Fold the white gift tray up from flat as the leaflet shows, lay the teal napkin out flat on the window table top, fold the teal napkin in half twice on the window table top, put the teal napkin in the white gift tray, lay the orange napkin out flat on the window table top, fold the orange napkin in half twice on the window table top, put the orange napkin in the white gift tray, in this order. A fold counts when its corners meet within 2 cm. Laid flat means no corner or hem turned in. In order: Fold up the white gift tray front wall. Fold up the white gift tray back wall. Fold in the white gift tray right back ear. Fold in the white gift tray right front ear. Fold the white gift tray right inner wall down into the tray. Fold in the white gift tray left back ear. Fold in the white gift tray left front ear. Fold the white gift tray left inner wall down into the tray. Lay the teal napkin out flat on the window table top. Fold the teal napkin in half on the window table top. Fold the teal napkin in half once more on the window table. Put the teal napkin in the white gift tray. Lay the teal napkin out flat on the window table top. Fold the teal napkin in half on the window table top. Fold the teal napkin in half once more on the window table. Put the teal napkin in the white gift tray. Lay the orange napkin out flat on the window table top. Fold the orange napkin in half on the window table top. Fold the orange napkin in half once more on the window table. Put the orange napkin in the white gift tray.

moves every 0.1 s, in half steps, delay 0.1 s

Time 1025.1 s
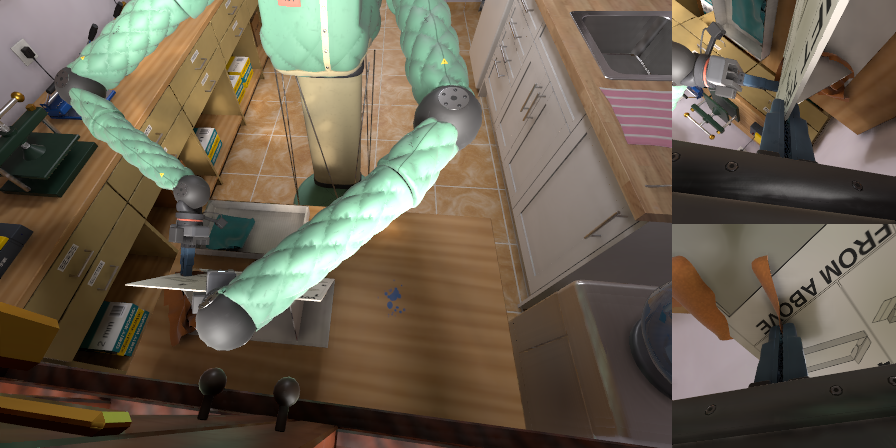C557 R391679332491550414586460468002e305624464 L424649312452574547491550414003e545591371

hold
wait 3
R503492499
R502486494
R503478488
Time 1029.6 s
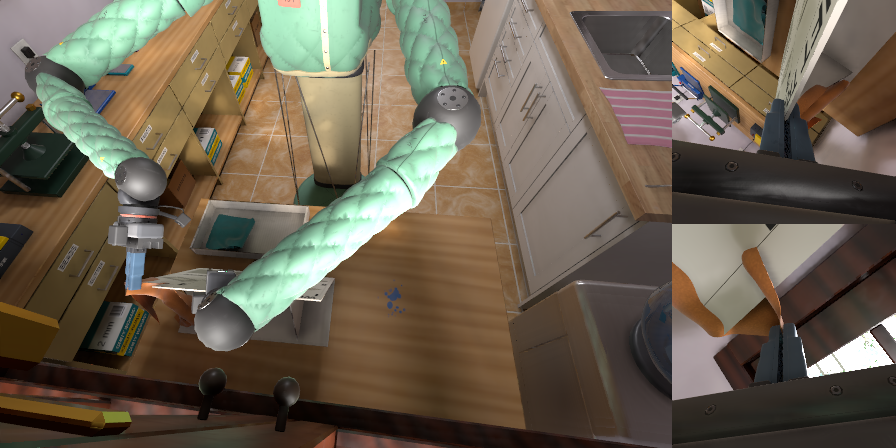C557 R389637308491550414586460467002e308607448 L424649312452574548491550414003e544591371

R502470486
R502468486
R504474491
R502484494
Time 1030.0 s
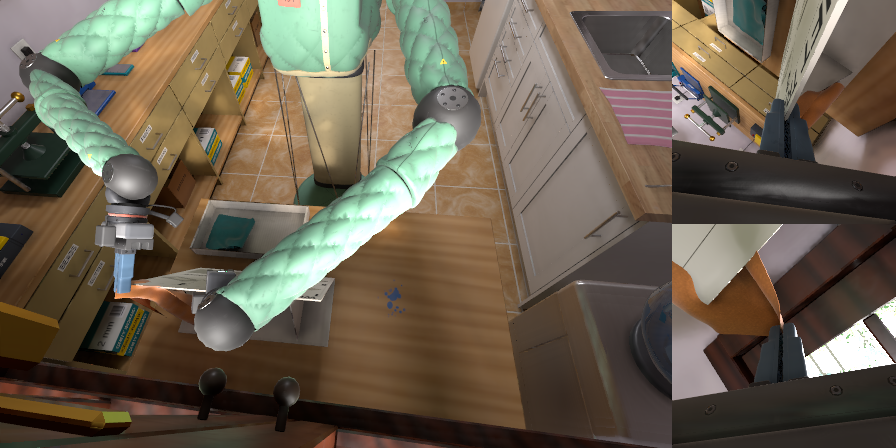C557 R389631305491550414586460468002e309604445 L424650312453574548491550414003e544591371

R501488498
R502492501
hold
hold
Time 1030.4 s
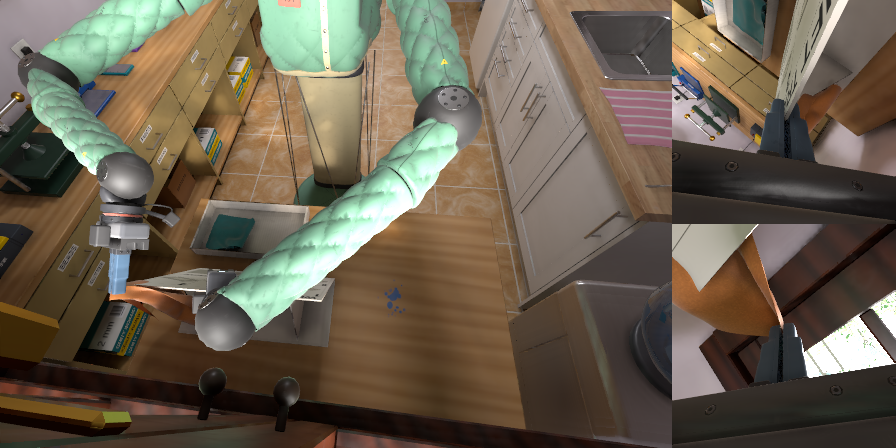C557 R389629304491550414586460468002e309604445 L424650312453574548491550414003e544591371

hold
hold
hold
hold
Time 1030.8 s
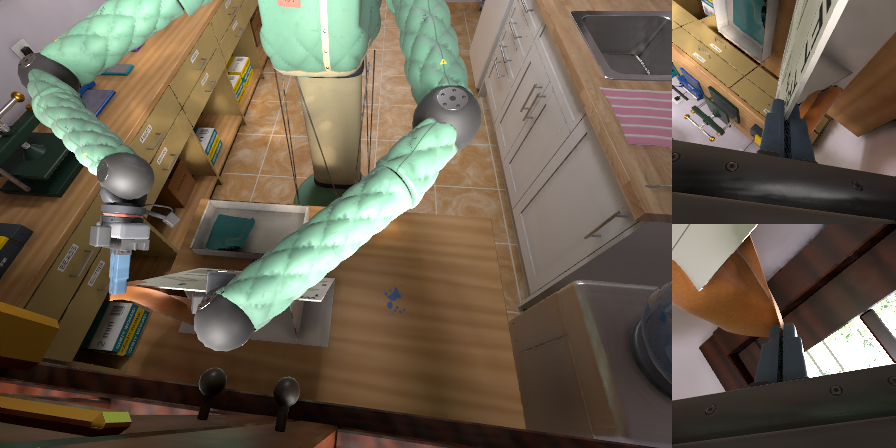C557 R389629304491550414586460468002e309604445 L424650312453574548491550414003e544591371

hold
hold
hold
hold
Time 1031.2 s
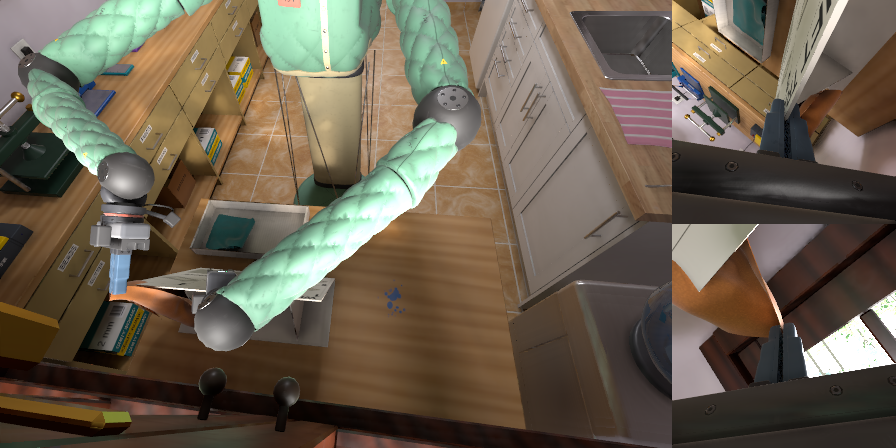C557 R389629304491550414586460468002e309604445 L424650312453574548491550414003e544591371

hold
hold
hold
hold
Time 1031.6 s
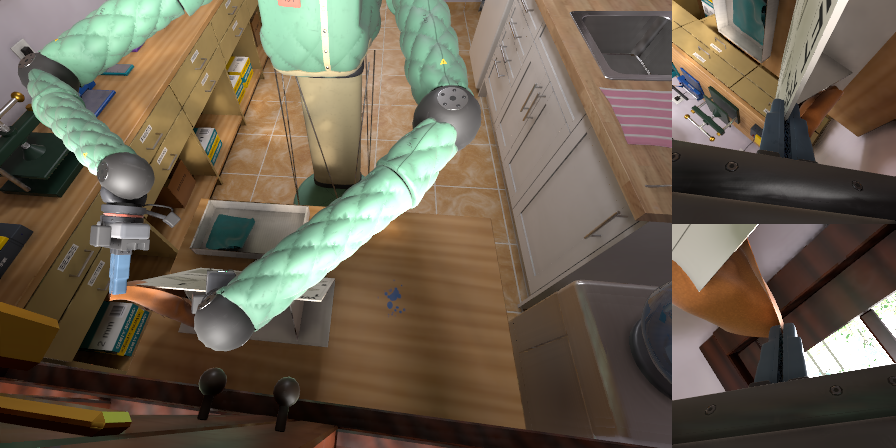C557 R389629304491550414586460468002e309604445 L424650312453574548491550414003e544591371

hold
hold
hold
hold
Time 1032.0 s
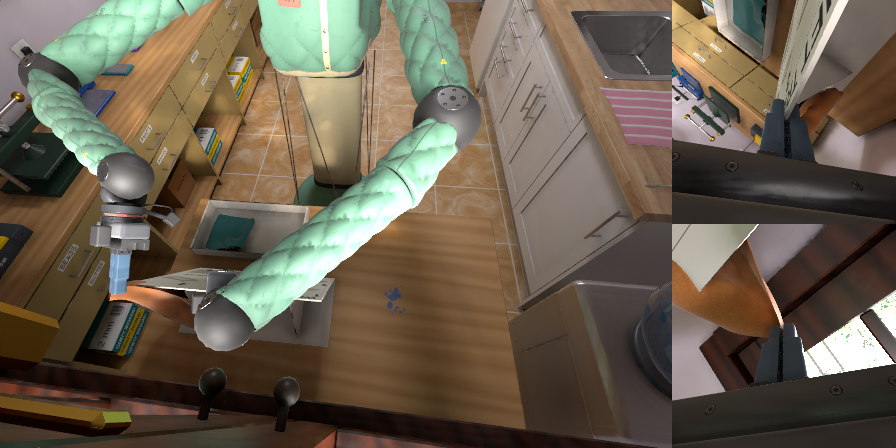C557 R389629304491550414586460468002e309604445 L424650312453574548491550414003e544591371

hold
hold
hold
hold
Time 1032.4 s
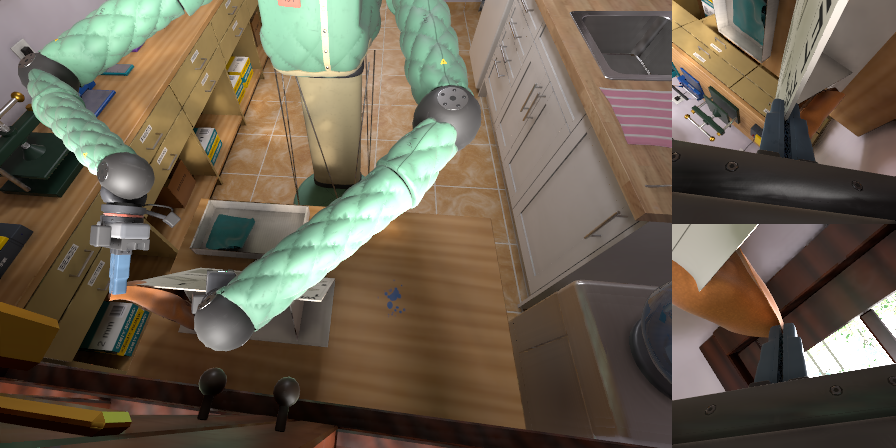C557 R389629304491550414586460468002e309604445 L424650312453574548491550414003e544591371

hold
hold
hold
hold
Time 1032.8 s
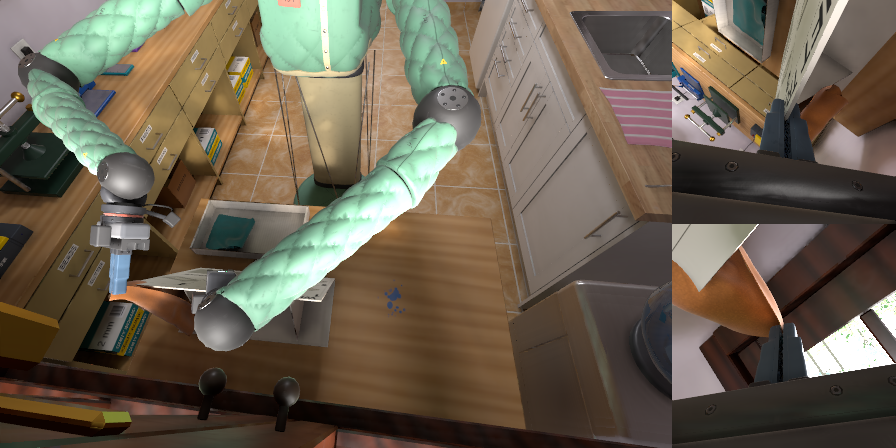C557 R389629304491550414586460468002e309604445 L424650312453574548491550414003e544591371

hold
hold
hold
hold
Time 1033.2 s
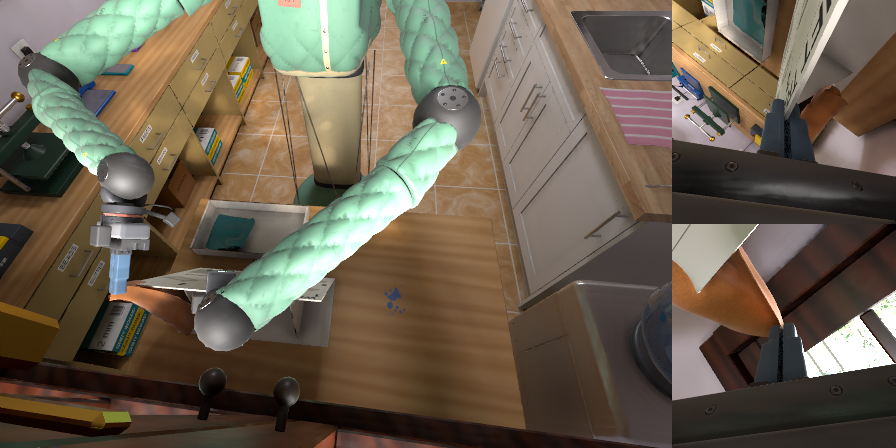C557 R389629304491550414586460468002e309604445 L424650312453574548491550414003e544591371

hold
hold
hold
hold
hold
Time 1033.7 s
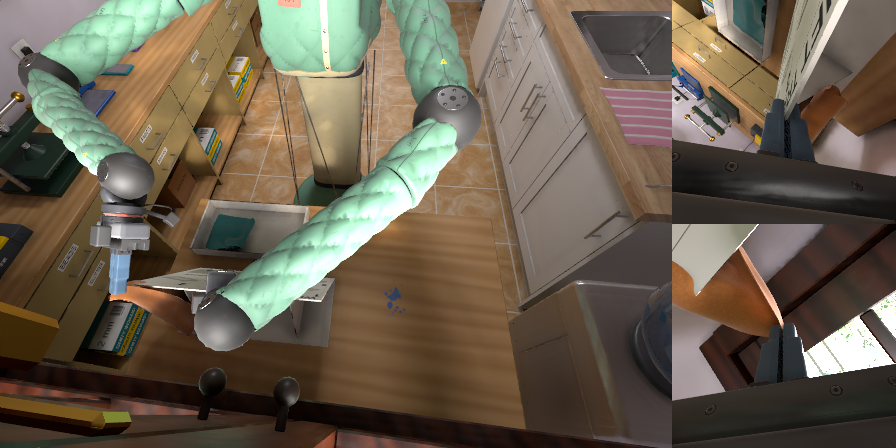C557 R389629304491550414586460468002e309604445 L424650312453574548491550414003e544591371

hold
hold
R502486496
R502476490
R502468486
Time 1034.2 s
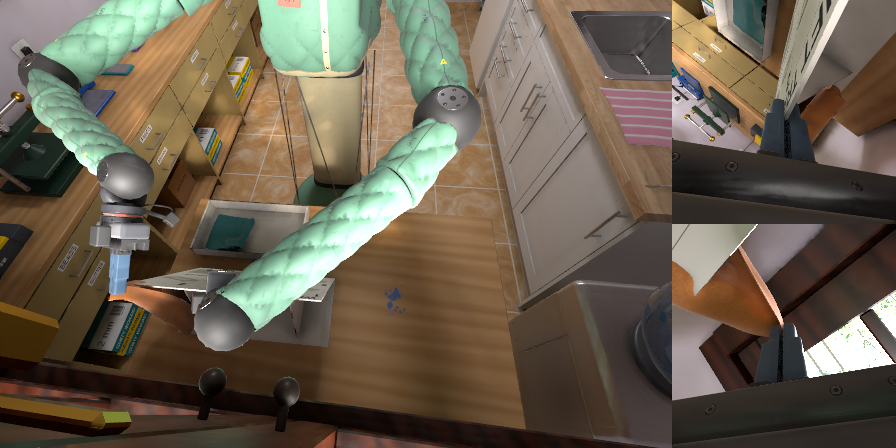C557 R389628303491550414586460468002e309604444 L424650312453574548491550414003e544591371

R500464483e514486476 L503496503
R499460482
R499456482
R499454482
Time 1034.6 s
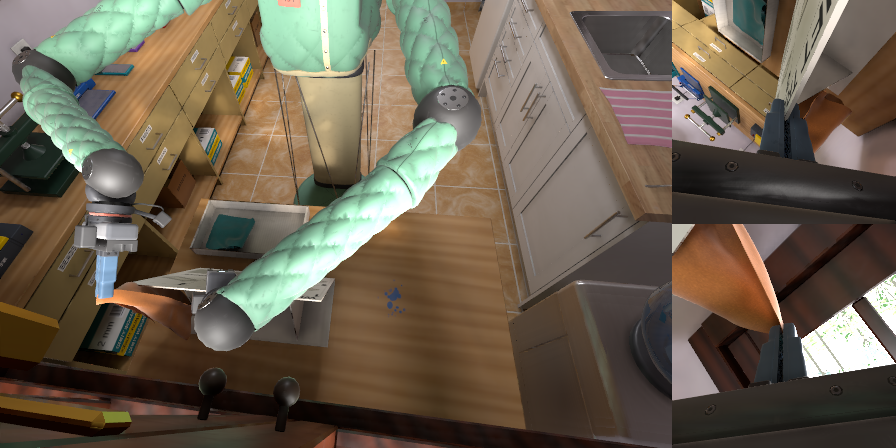C557 R389622299491550414586460468002e310600442 L424650312453574548491550414003e544591371

R502458486
R503458488504500500500
R504456491509500499500e518474471
R502454494512500498500
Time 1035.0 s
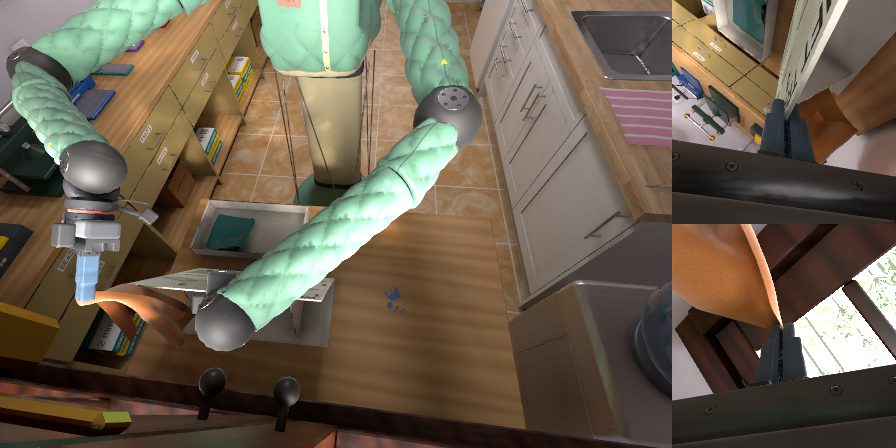C557 R388613295491552415586460467002e311597439 L424649312452574548491550414003e545591371

R500454496514502497500
R499458497516502498500
R502456496514500497500
R503458497514500497500
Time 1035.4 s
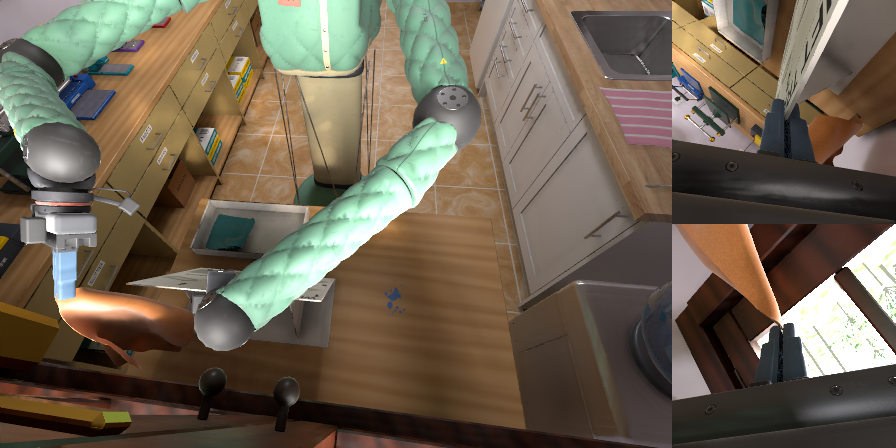C557 R388605294491560420585462463002e313590435 L424650312453574548491550414003e544590371

R503460497513502499500e523476470
R503468499509500499500
R503474499507500499500
R502486501
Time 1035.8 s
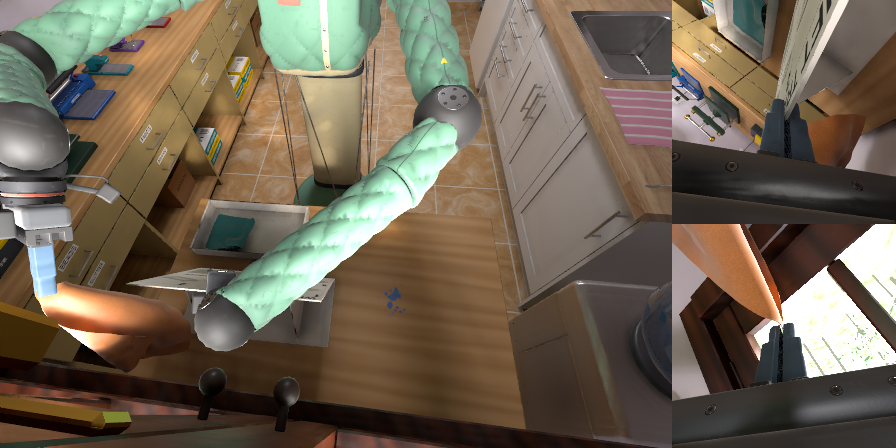C557 R388597293492567426584464459002e315584432 L424650312453574548491550414003e544590371

R504492502
hold
hold
hold
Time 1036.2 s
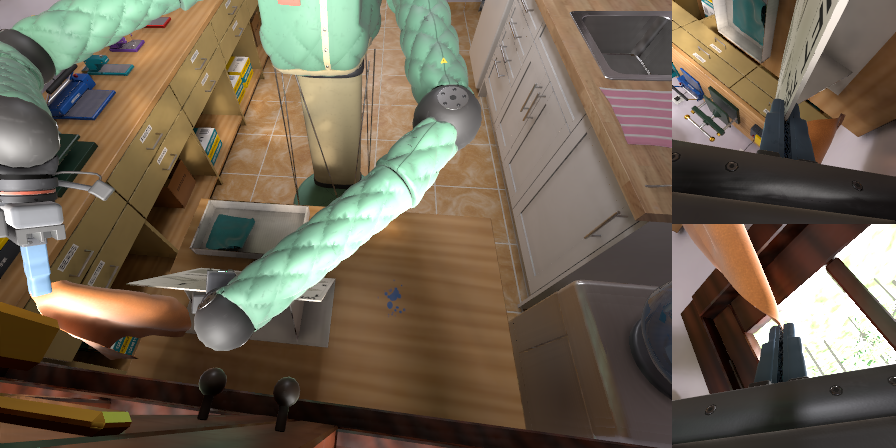C557 R388596292493568427584465459002e316583431 L424650312453574548491550414003e544590371

hold
hold
hold
hold
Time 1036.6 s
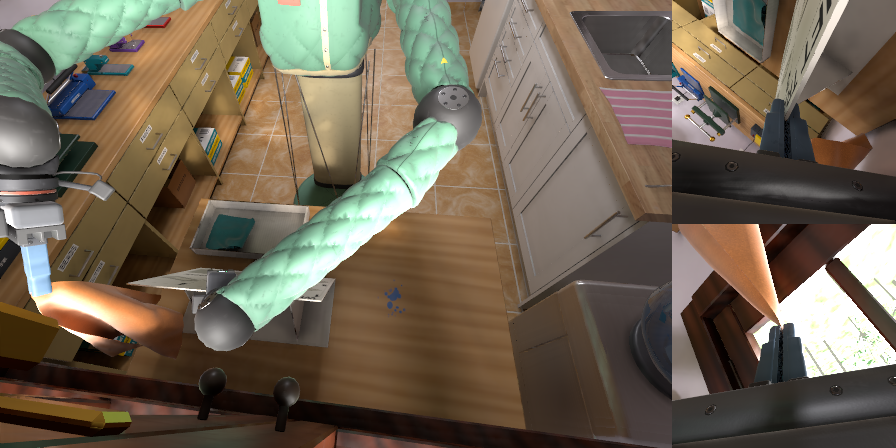C557 R388596292493568427584465459002e316583431 L424650312453574548491550414003e544590371

hold
hold
hold
hold
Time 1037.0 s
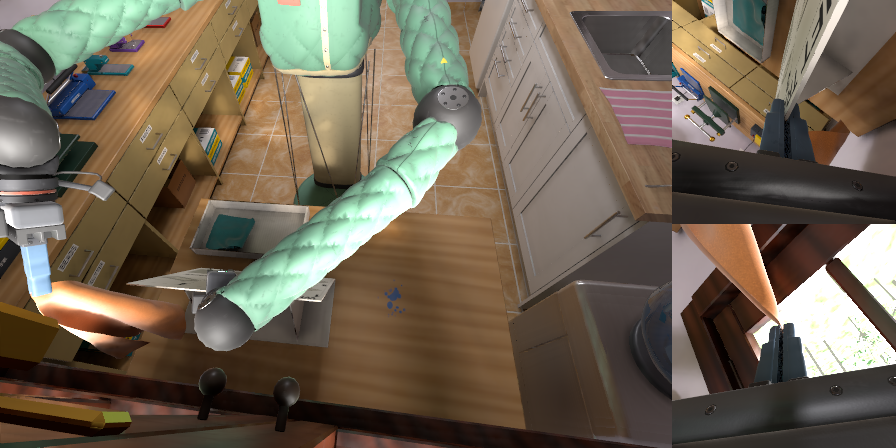C557 R388596292493568427584465459002e316583431 L424650312453574548491550414003e544590371

hold
hold
hold
hold
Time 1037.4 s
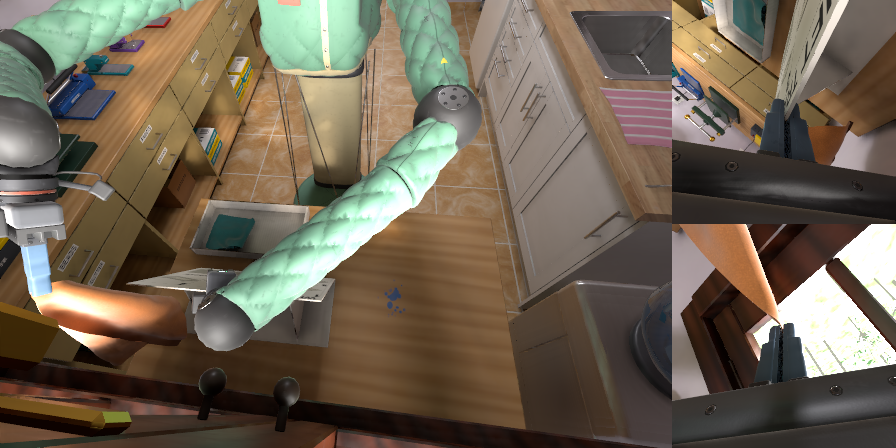C557 R388596292493568427584465459002e316583431 L424650312453574548491550414003e544590371

hold
hold
hold
hold
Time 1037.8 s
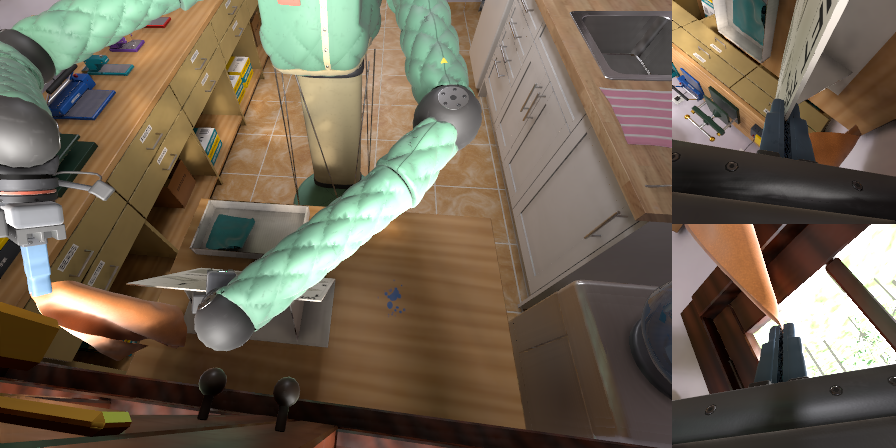C557 R388596292493568427584465459002e316583431 L424650312453574548491550414003e544590371

hold
hold
hold
hold
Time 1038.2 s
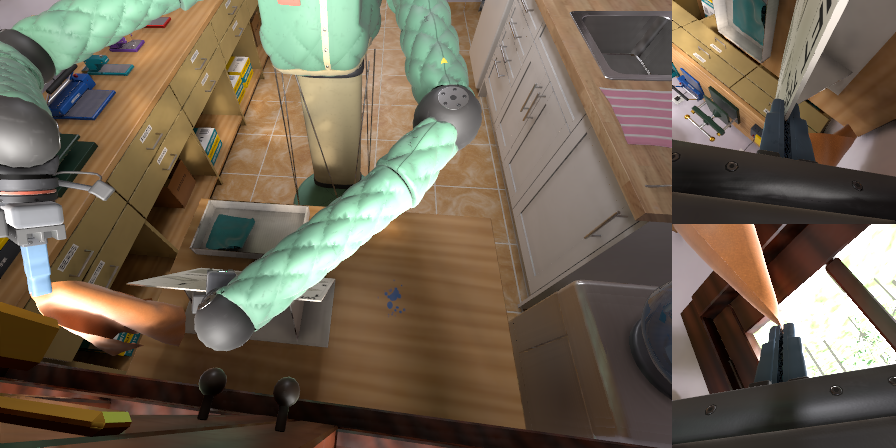C557 R388596292493568427584465459002e316583431 L424650312453574548491550414003e544590371

hold
hold
hold
hold
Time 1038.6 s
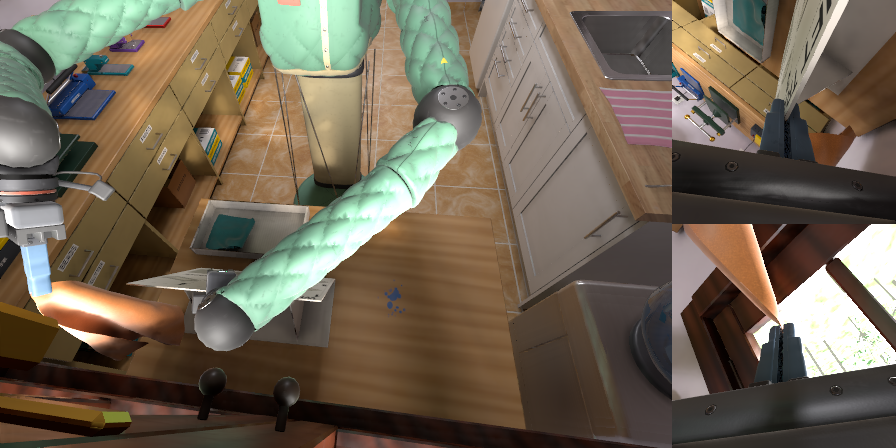C557 R388596292493568427584465459002e316583431 L424650312453574548491550414003e544590371

hold
hold
hold
hold
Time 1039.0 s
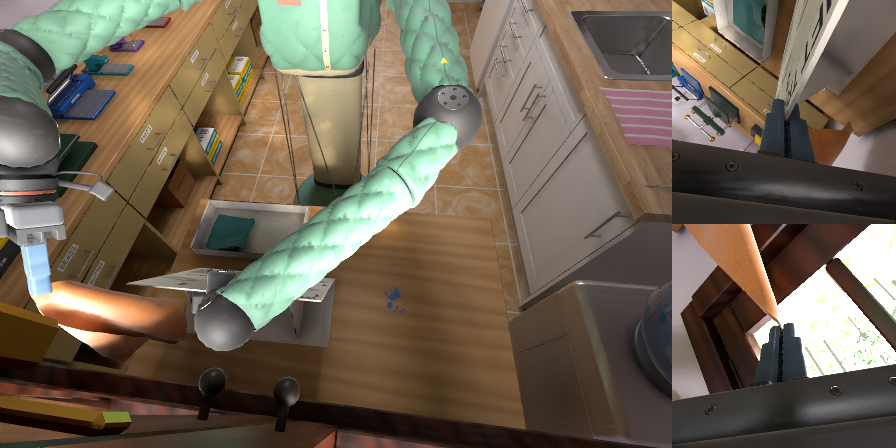C557 R388596292493568427584465459002e316583431 L424650312453574548491550414003e544590371

hold
hold
hold
hold
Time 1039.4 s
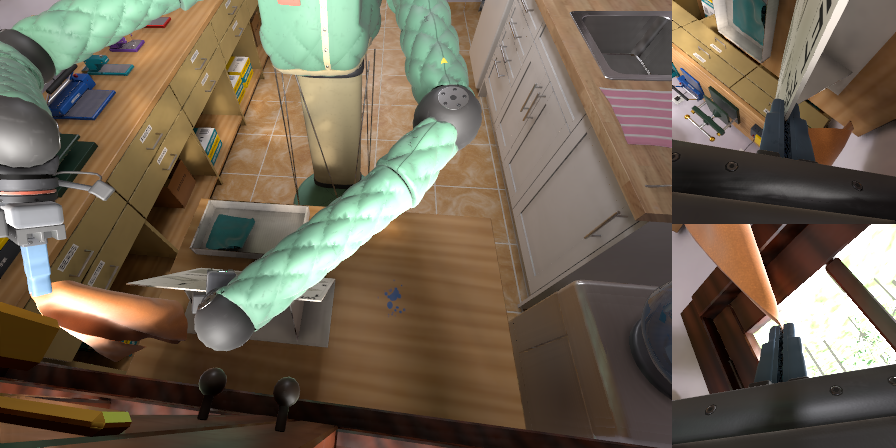C557 R388596292493568427584465459002e316583431 L424650312453574548491550414003e544590371

hold
hold
L503494503501500503530
hold
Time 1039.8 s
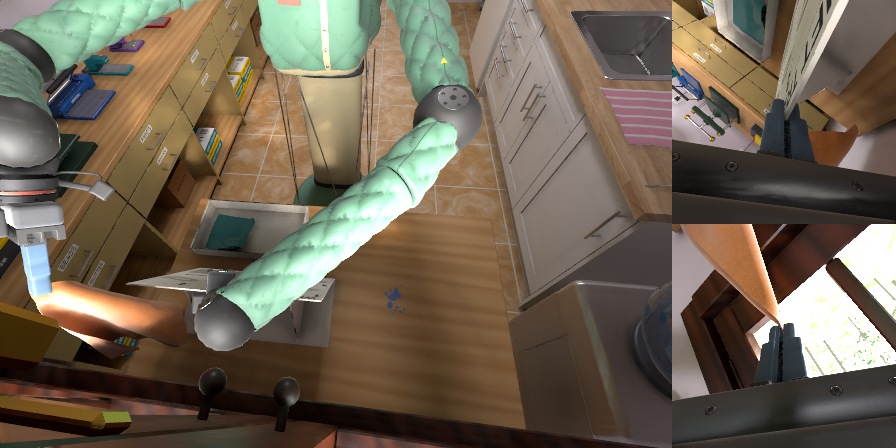C557 R388596292493568427584465459002e316583431 L424650312453574548491550414003e544590371

hold
hold
R503494503 L504496502500500500486
R503482503503498503500 L512484492
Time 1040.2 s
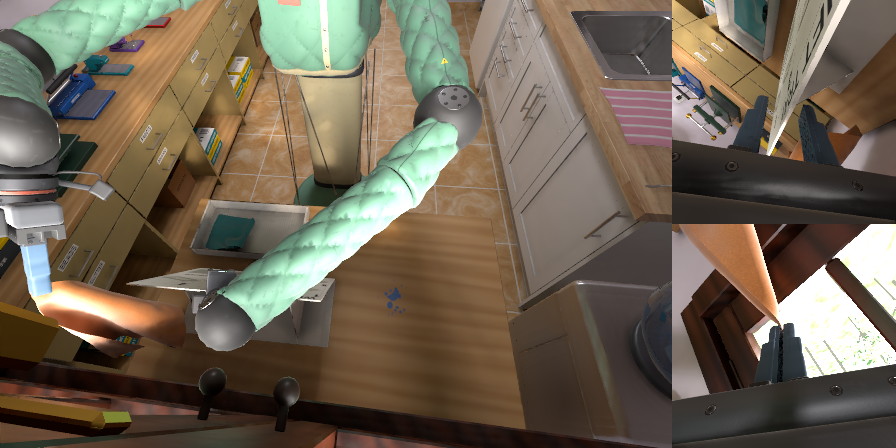C557 R388596292493568427584465459002e316583431 L424649312452573548490550414033e544590371

R503466503503494508500 L521466480500500500506
R505444504506488511500 L529456475
R504430506510484513500e518460477 L531454476
R501420507511482515500 L534462490497498501500
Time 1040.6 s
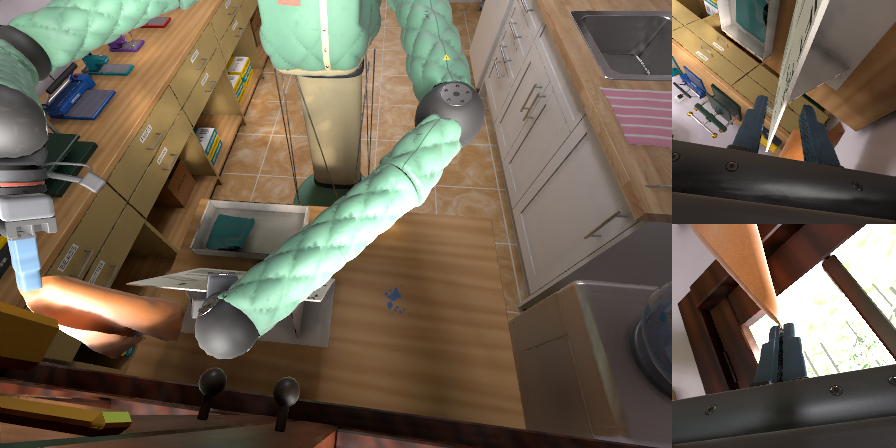C557 R388590293493570429587470462002e316580430 L428644308452573548491550414039e545588371

R501420507513482516500 L536474508495496502500
R503422508511482515500 L546478521490494503500e548494504
R503422508511482515500 L556472527488492502500
R503424510509484515500 L563470530488492504503
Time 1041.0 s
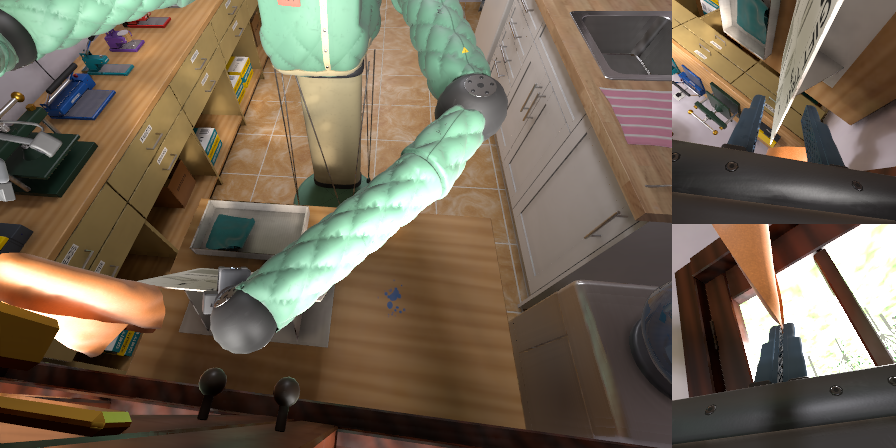C557 R387574293494575434594483472002e318569427 L435638308450575544492547412039e556585372

R504422512509486515500e527458476 L567472531490492504497e578492516
R506420517 L567472531490492504500
R509422525503498503500 L561470531488492504500
R512428533 L561470531488490504500
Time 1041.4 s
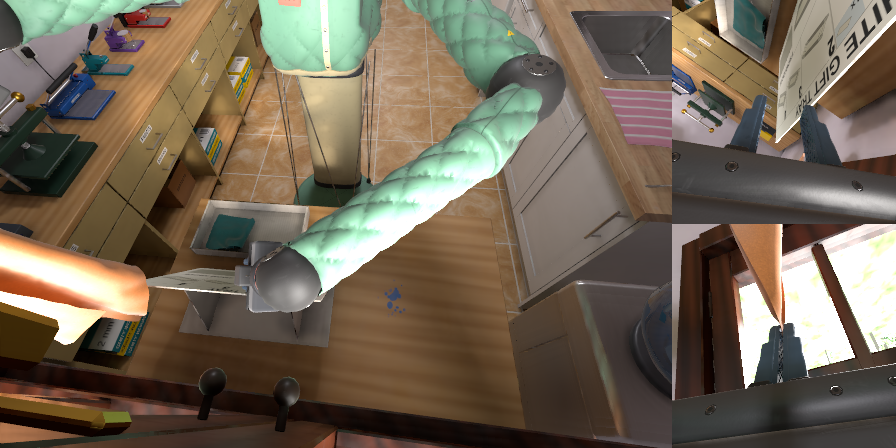C557 R388558296493578438598493480002e321559426 L449633314446577534497539408036e577580376

R515434536e514474493 L562468529488490504500e566490524
R524452547 L564470528488492502500
R535476557 L564470528488492504497
R541490564 L561478531490490504500e564498534
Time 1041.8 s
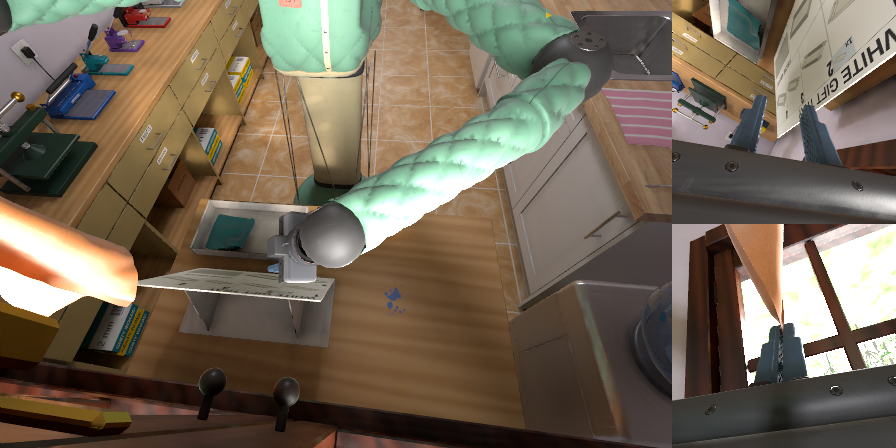C557 R391545304493578438598493480002e321553427 L462627320442578523503530405036e596576383

R540494566 L559486535489490506507
R541494569 L554498541487488510500
R543500569 L551514549488486513500e569522547
R548502563e507508494 L547514549488484514500
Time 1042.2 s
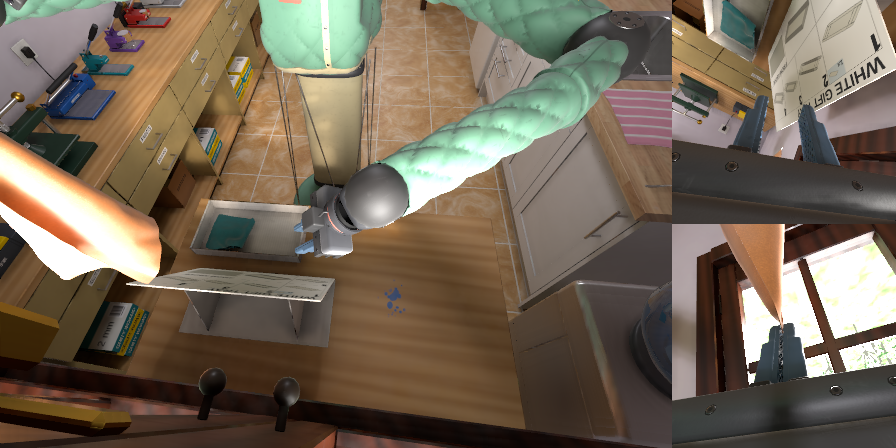C557 R400544317493578438598493481002e318552430 L474624328437577510510521403033e614576394

R551512555 L547514549488484514500
R554516554 L549512550488482514500
R554520554 L546516551488482514500
R552518553 L544516550487484516500
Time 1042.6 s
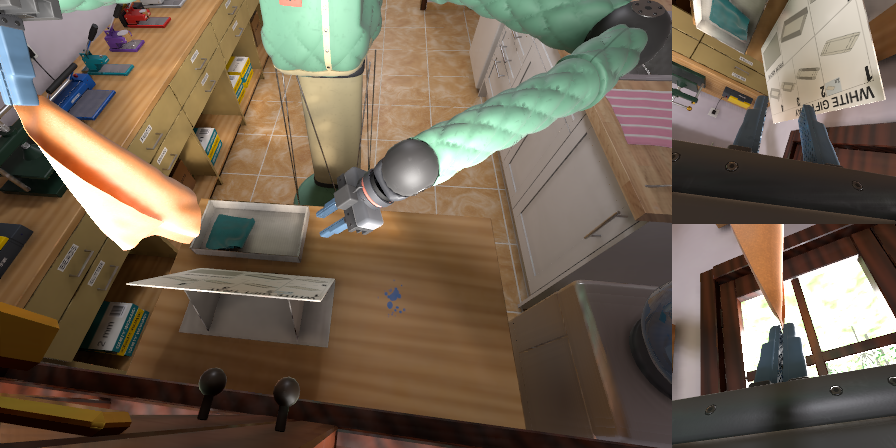C557 R410547330493578438598493480002e318553430 L485628338429570495520514403033e631578407

R554518554500498500500e516504483 L546518551487484516500
R554518554 L546518551488484514500
R552518553 L544516550488484514500
R543532548 L544518550488484514500e545508564
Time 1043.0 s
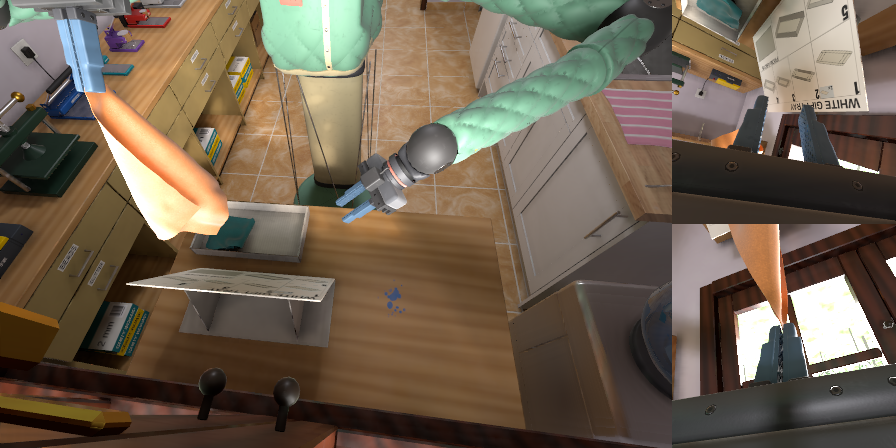C557 R422551340493578438598493481002e320553427 L495632348423560480531507405033e645581423

R534544538e510520485 L544514550488484514500
R527554528 L542512545488484514500
R523556524 L541512543488484514500
R517550518 L531514536491488511500
